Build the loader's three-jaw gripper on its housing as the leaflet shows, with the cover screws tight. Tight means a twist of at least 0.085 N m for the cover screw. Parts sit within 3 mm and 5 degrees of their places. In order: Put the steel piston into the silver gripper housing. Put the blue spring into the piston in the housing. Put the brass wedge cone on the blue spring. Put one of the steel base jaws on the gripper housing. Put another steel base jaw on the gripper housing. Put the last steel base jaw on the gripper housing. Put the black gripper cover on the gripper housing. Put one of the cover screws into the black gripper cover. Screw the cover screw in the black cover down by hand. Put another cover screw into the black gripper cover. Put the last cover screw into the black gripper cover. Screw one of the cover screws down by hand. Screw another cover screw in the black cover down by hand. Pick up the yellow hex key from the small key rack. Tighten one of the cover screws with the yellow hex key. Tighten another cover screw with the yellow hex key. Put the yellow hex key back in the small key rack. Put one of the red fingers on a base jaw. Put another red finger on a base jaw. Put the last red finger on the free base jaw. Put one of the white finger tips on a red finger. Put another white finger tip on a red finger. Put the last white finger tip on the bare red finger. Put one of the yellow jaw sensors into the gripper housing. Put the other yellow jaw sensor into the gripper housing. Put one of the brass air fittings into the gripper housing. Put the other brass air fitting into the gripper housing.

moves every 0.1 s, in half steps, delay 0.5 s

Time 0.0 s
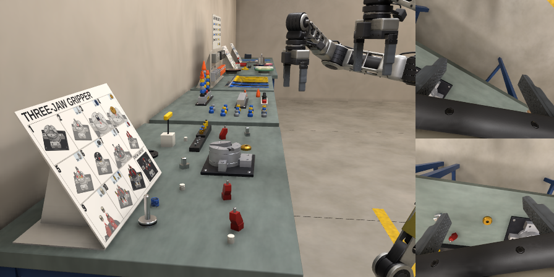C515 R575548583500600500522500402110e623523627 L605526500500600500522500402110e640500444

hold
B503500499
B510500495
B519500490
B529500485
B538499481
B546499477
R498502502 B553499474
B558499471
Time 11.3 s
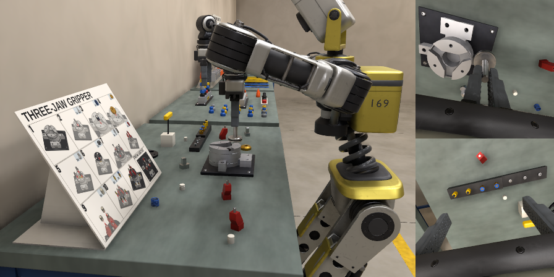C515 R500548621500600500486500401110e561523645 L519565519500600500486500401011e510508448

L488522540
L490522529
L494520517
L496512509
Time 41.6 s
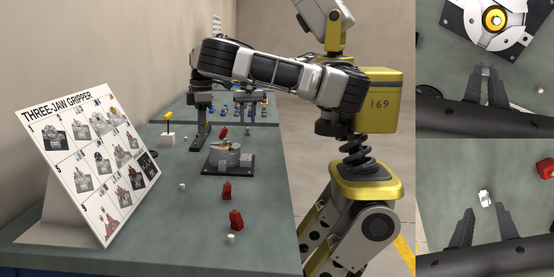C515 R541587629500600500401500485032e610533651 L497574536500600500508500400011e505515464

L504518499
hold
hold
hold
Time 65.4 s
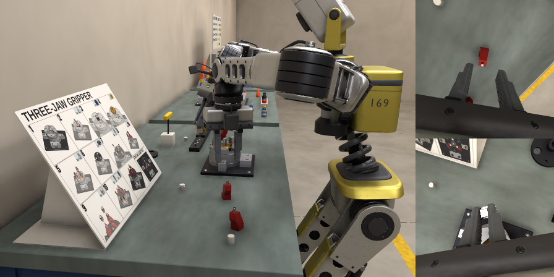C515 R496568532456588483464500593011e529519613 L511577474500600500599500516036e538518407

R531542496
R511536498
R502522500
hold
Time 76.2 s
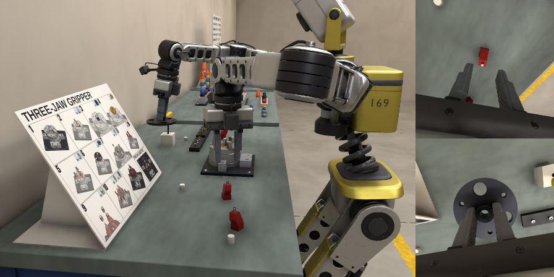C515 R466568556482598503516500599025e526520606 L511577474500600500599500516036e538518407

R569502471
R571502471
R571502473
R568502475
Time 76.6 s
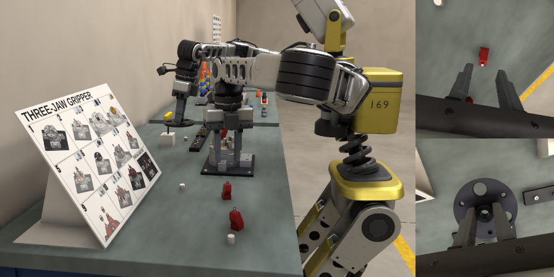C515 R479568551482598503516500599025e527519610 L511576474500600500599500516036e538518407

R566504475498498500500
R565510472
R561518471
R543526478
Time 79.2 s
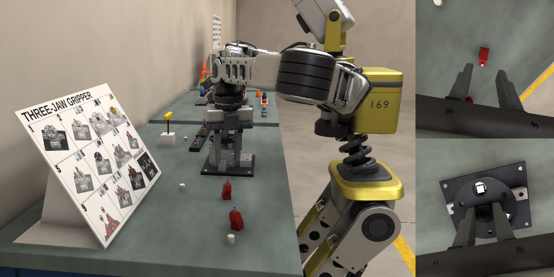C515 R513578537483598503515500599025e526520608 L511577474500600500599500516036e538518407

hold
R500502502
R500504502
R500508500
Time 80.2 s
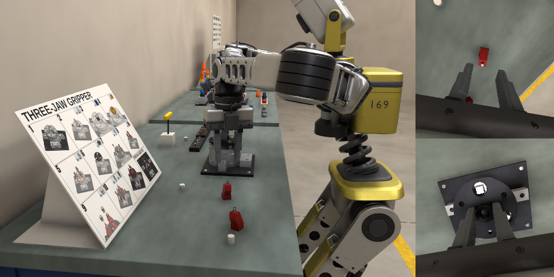C515 R513580537483598503515500599025e526521608 L511577474500600500599500516036e538518407

R498506502
hold
hold
R498508502
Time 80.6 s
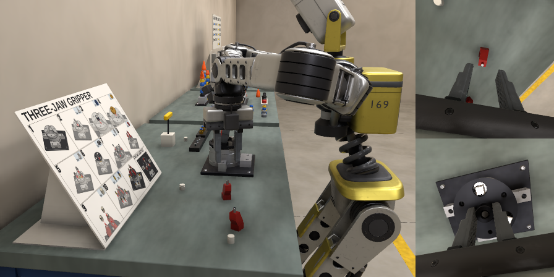C515 R513582537483598503515500599025e526522608 L511577474500600500599500516036e538518407

hold
R498512500
R498514500
hold
R498516502
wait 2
R498510502
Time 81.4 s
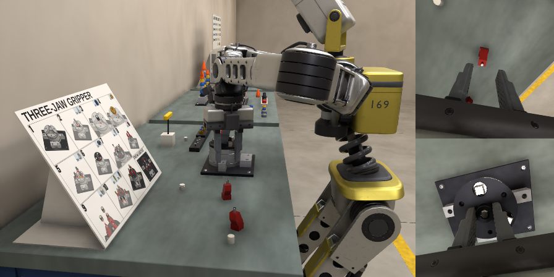C515 R513582537483598503515500599025e526522608 L512576474500600500599500516036e538518407

R498504500500500500515
R498504500500500500507e500494498
R498502500
hold
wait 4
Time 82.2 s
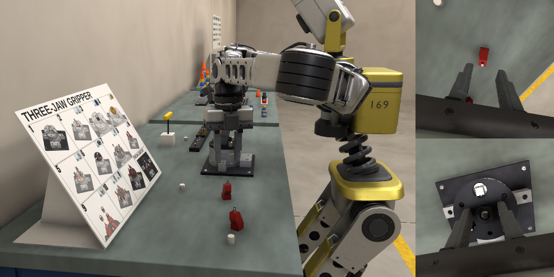C515 R512582537482598503515500599032e526522608 L511577474500600500599500516036e538519407

hold
R502482500
R502462502
R496450509500496498500
R490450518501488496500
R488466520501478496500
R490486518501468494500
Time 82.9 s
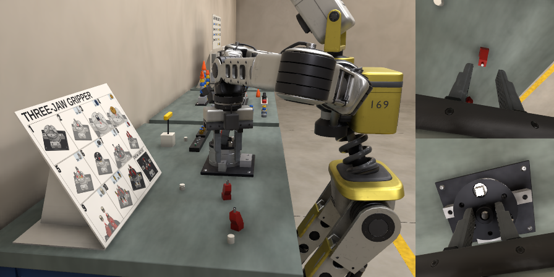C515 R513582537483598503515500599032e526522608 L511577474500600500599500516036e538518407

R490498520504464493500
R487502524504462493503
R487506526502462492500
R486506528502462492497
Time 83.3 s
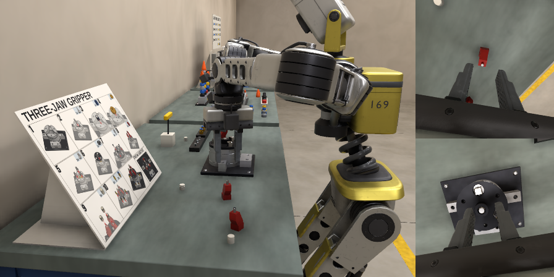C515 R511571541484599501506499600032e529517611 L511577474500600500599500516036e538518407

R486506530504464493500
R486506530503464495500
R486506530501462494500
R484506529502462492500
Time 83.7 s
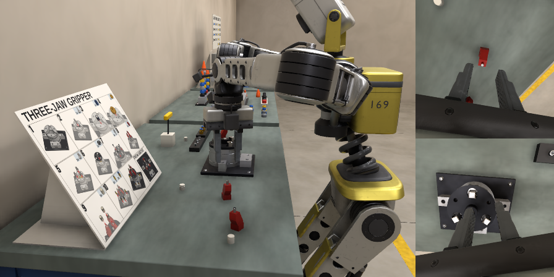C515 R509571545490599500478498597035e531520616 L511577474500600500599500516036e538518407

R483506531502462492500
R483508531501462494503
R480510537503464496500e511504516
R477514542502464498494e513504519
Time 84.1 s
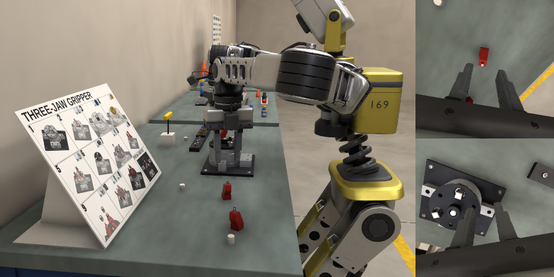C515 R505573552495600499451498587029e533522620 L511577474500600500599500516036e538518407

R475518544500462500500
R476522546500460500500
R474524546500462500500
R475522544500462500500
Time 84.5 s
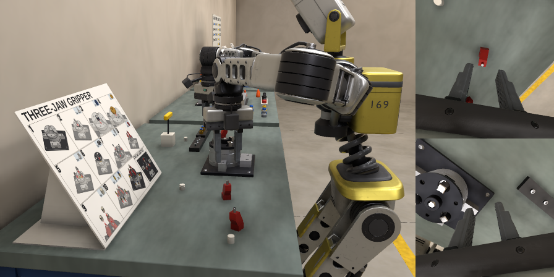C515 R502574559500600500429500570032e535524623 L511576474500600500599500516036e538518407

R475522544500462502500
R478522540500462502503
R480528539500466500500
R481532533502474500495
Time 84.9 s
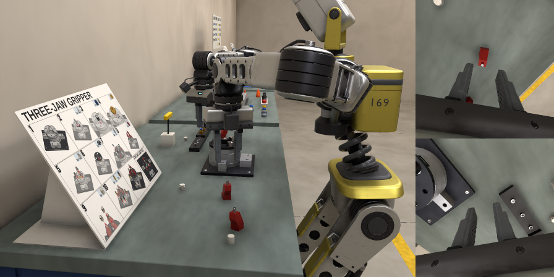C515 R497578568500600500414500550026e537526627 L511577474500600500599500516036e538518407

R488538520502486500500
R494538509
R500526502
hold
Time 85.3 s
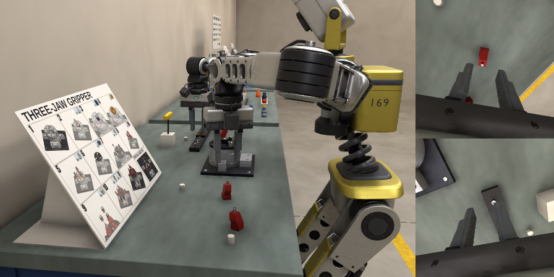C515 R492583577500600499403500524029e540529630 L511577474500600500599500516036e538518407

R500500500500500500500
hold
R500500500500500500503
R502504498
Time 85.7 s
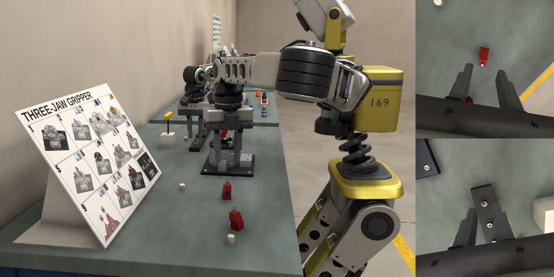C515 R489591581500600500401500515024e541533631 L511577474500600500599500516036e538518407

R502510498500500500495
R500520498
R500524500
R500522500
R500514500
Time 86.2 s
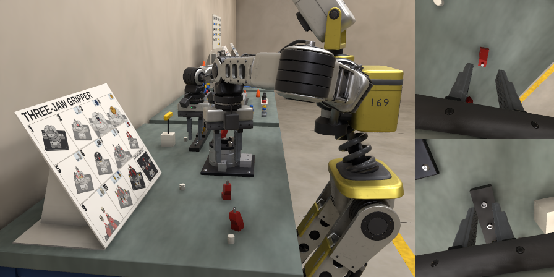C515 R489591581500600500401500515027e541534631 L511577474500600500599500516036e538518407

hold
R500502500
hold
hold
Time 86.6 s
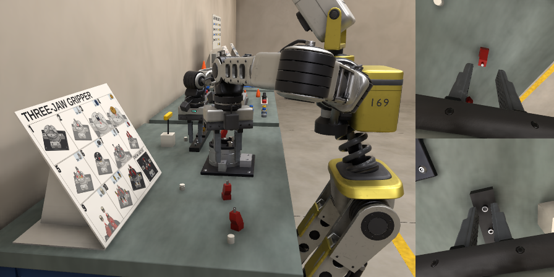C515 R490596580500600500401500515020e541536631 L511577474500600500599500516036e538518407

R500500500500500500480
hold
hold
hold
hold
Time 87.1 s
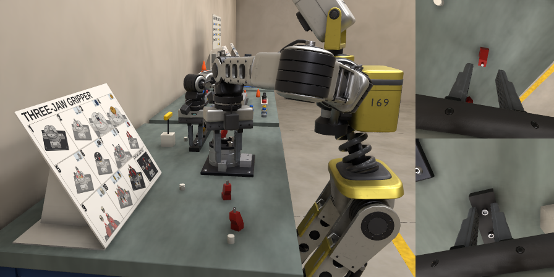C515 R490597580500600500401500515020e541536631 L511577474500600500599500516036e538518407

hold
R500480498
R500460498500498500500
R501448496500492500500
R501444496500484500500
R501448494500474500500
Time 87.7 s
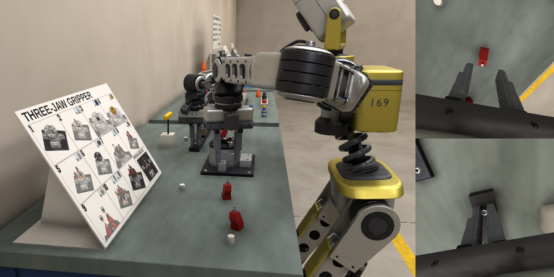C515 R490597580500600500401500515009e541536631 L511577474500600500599500516036e538518407

R504458493500466500500
R502462488500462500500
R505460487500462498500
R507464485500464498500
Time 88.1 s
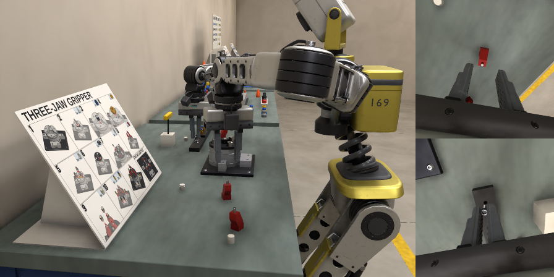C515 R490588580500600500401500511009e541533631 L511577474500600500599500516036e538518407

R510472482500464500500
R509484484500462500500e499484496
R509490487500462500500e500490498
R509494487498464500500
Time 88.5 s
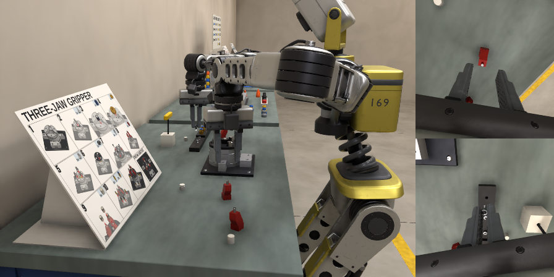C515 R491578578500600500402500482009e540528630 L511577474500600500599500516036e538518407

R507496485500464500500
R509500484500464500500
R509500484500462500500
R511500484500462500500
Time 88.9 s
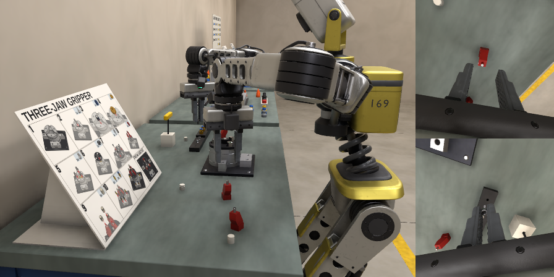C515 R493573574500600500411500455009e539525629 L511577474500600500599500516036e538519407

R512500482500464500500
R512498482500464500500
R512498482500464500500
R512498482500462500500
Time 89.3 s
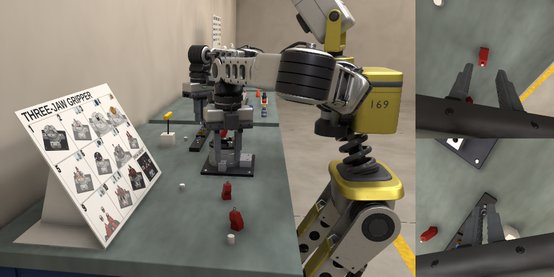C515 R495573571500600500426500432009e538526628 L511577474500600500599500516036e538518407

R512498482500462500500
R512498482500464500500
R514500482500464498500
R514500482500464498500
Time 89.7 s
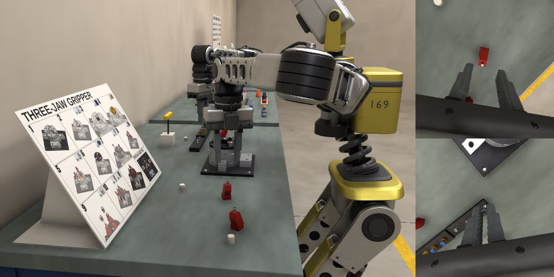C515 R497573567500600500448500415009e537526627 L511577474500600500599500516036e538518407

R512500482500464500500
R512498482500462500500e495492493
R511498484500462500500
R511500484500464500500
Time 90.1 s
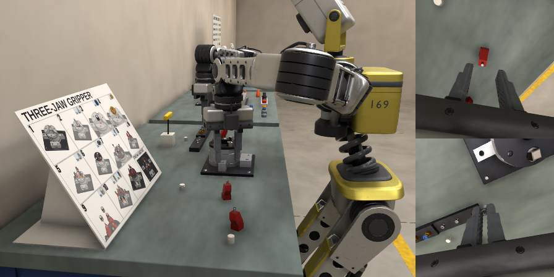C515 R499572564500600500470500404009e536526625 L511577474500600500599500516036e538518407

R510500482500464500500
R510498482500462500500
R512498482500462500500
R513500484500464500500
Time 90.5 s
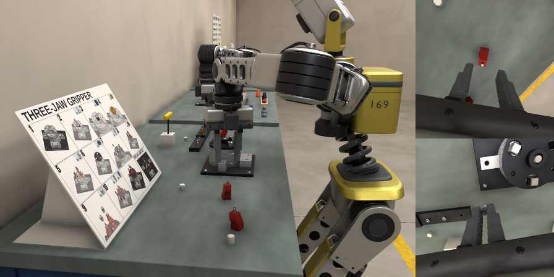C515 R503572559500600500502500400009e534525623 L511577474500600500599500516036e538518407

R511500486500464500500
R509500487500464500500
R508500489500464500500
R506502489500462500500
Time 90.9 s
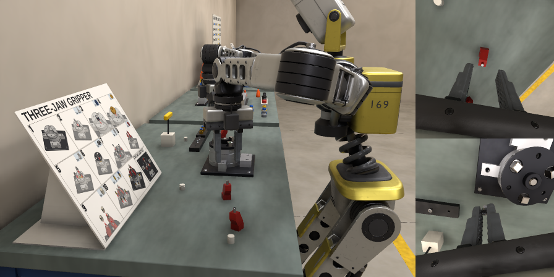C515 R505572555500600500530500405009e533526621 L511577474500600500599500516036e538518407

R506504489500462500500
R510514480500464498500
R514522470500466500500
R511524474500470500500
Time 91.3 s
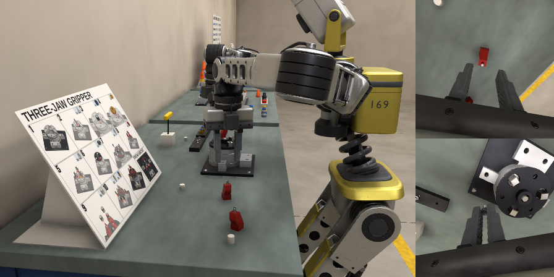C515 R507572553500600500555501416009e532526620 L511577474500600500599500516036e538518407

R506520483500478500500
R502512492498490500500
R500504498
hold
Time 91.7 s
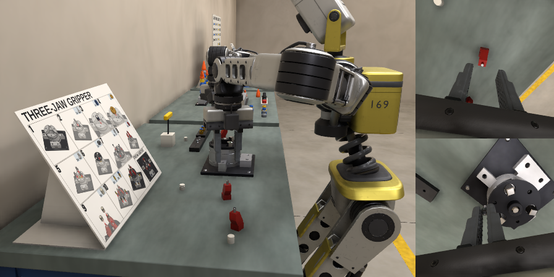C515 R509575548500600500575500434009e530528617 L511577474500600500599500516036e538518407

hold
R500502500
R498504500
R498508500
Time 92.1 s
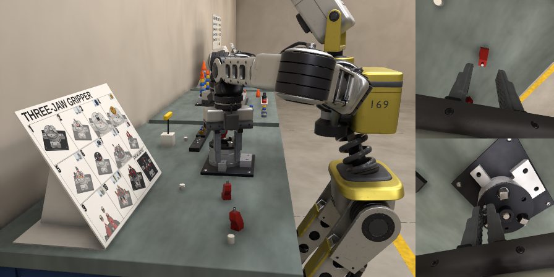C515 R510577546500600500582500442009e529530615 L511577474500600500599500516036e538518407

R498510498
R498508498
hold
hold
R500500500
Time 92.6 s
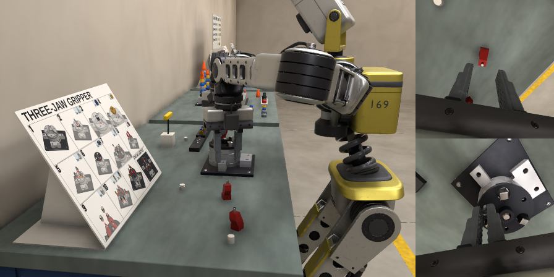C515 R510578546500600500582500442009e529530615 L511577474500600500599500516036e538518407

hold
hold
R500502500
R500504498
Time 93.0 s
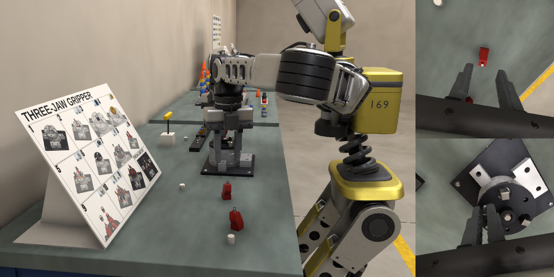C515 R510579546500600500582500442009e529531615 L511577474500600500599500516036e538518407

R500506498
R500506500
R500506500
R500508500
R500508500
R502506500
R502506500
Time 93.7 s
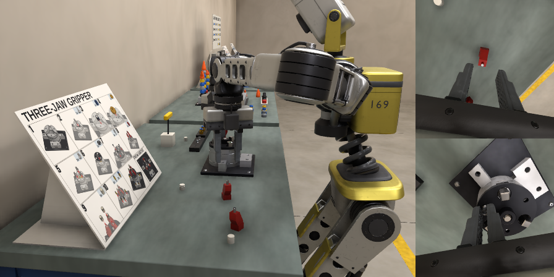C515 R510580546500600500582500442009e529532615 L511577474500600500599500516036e538518407

hold
hold
R502504500
hold
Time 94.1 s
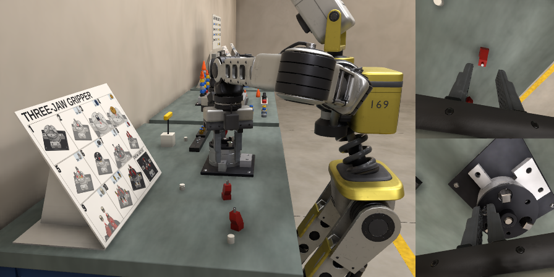C515 R510582546500600500582500442009e529532615 L511577474500600500599500516036e538518407

hold
R502504500500520498500
R502504500500546498500
R502506500500574500500e500494500
R502506500500594500500
R502506500500604498500
R502504498500606498500
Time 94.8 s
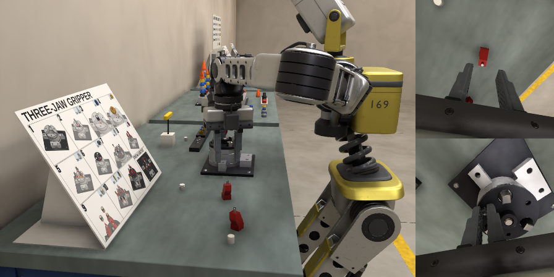C515 R510582546500600500581500441009e529533615 L511577474500600500599500516036e538518407

R502504498500606500500
R502504498498606500500
R502504498498606500500
R503504496498606500500
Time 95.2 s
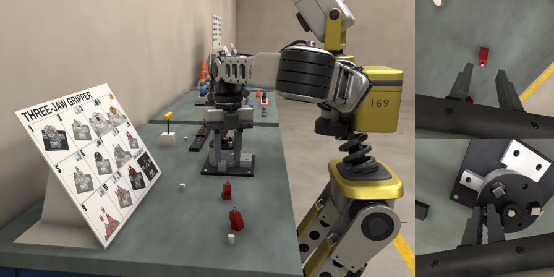C515 R509582546499600500535500406009e529531615 L511577474500600500599500516036e538518407

R503504496498606500500e500496500
R501504496498606500500e500494500 Le500504500
R501504496498606500500e500498500
R501504496498606500500e500500500
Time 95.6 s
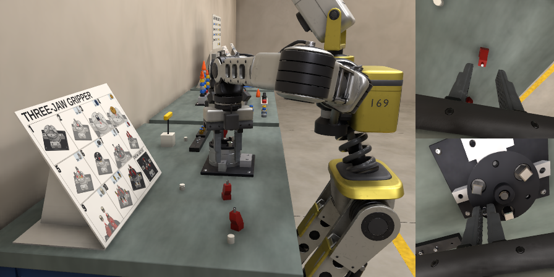C515 R510582546500600500458500409009e529532615 L511577474500600500599500516036e538518407

R501504496498606500500e500498500
R499504496498606500500 Le500508500
R499504496498606500500
R499504496500606500500
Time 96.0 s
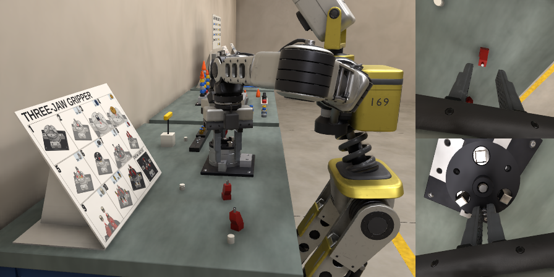C515 R510582546500600500406500466009e529530615 L512577474500600500599500516036e538518407

R499504496500606502500
R497504495500606502500e500492500
R497504495498606502500
R497504495498606500500
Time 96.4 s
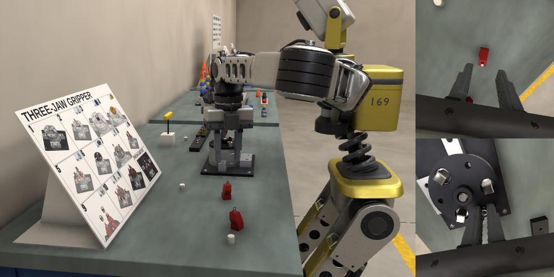C515 R510582546500600500406500533009e529530616 L512577474500600500599500516036e538518407

R496504497500606500500
R496504497500606500500
R496504499500606502500
R496504499500608502500
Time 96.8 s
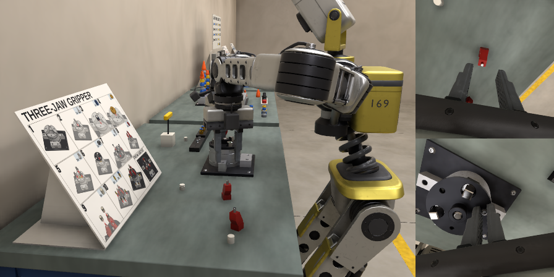C515 R510582546500600500465500594009e529529615 L512577474500600500599500516036e538519407

R496504499500608500500
R498504500500602500500
R498504500500584500500
R498504500500562500500e500492500
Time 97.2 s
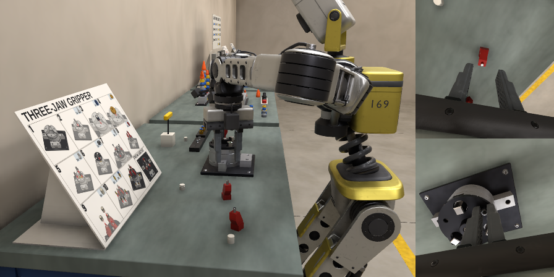C515 R510582546500600500541500591009e529529615 L512576474500600500599500516036e538519407

R498504500500534500500
hold
hold
hold
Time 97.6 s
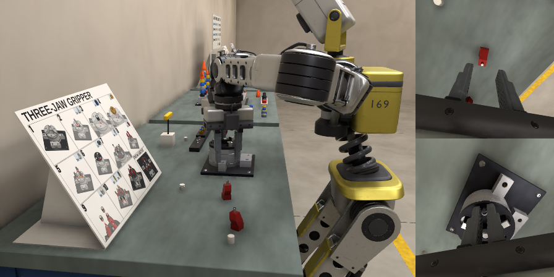C515 R510583546500600500593500538009e529529615 L511577474500600500599500516036e538519407

R500502502
R498500502500500500515
R498500502500500500507
hold
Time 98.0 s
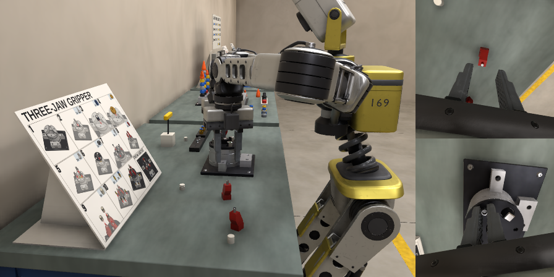C515 R510583546500600500598500518009e529527615 L511577474500600500599500516036e538518407

hold
hold
hold
hold
hold
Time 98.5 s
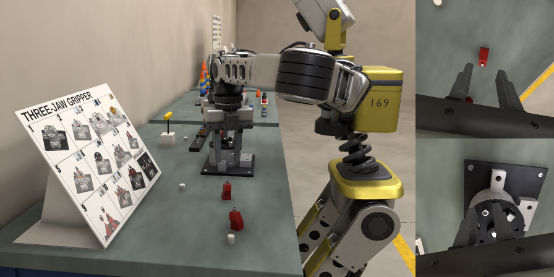C515 R510583546500600500598500517016e529527615 L511577474500600500599500516036e538518407

R500500500500480500500
R500500500500454500500
R500500500500426500500
R500500500500406500500
R500500498500398500500
R500500498500396502500
R500500500500394502500
